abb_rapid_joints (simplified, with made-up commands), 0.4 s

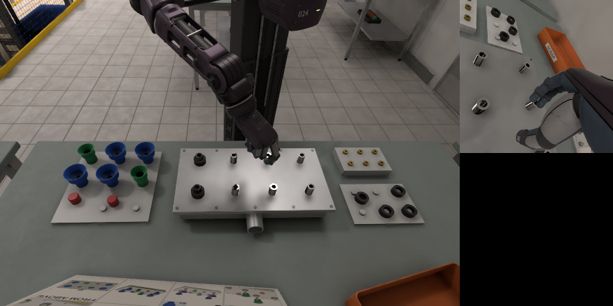R joints 50 94 -70 110 88 -33 -4, 409 -385 140, 1 0 -100, 94 34 0, 40, tips 12 13 105, 19 65 106, 6 65 105, -8 34 56, -18 32 50. Torso joints 742. Base. Camera 706 -670 583, -56 38 -74, 53 85 3
MoveAbsJ [50.2,94.4,-70.3,110.3,87.9,-33.1,-4.2], v10, fine, tool0;
g_MoveTo 39.7;
Set_thumb [12.4,12.9,104.8];
Set_index [19.4,65.3,105.8];
Set_middle [5.6,65.2,105.5];
Set_ring [-8.4,34.3,55.6];
Set_little [-18.1,32.5,50.3];
Set_torso [742.3];
Set_base [0.0,0.0,0.0];

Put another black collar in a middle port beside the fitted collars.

MoveAbsJ [53.6,74.8,-66.2,105.5,69.4,-44.9,14.0], v300, fine, tool0;
g_MoveTo 39.5;
Set_thumb [13.1,13.3,104.8];
Set_index [19.4,65.4,105.8];
Set_middle [5.6,66.1,105.4];
Set_ring [-8.5,34.4,54.8];
Set_little [-17.9,32.5,50.4];
Set_base [0.0,-0.2,0.0];
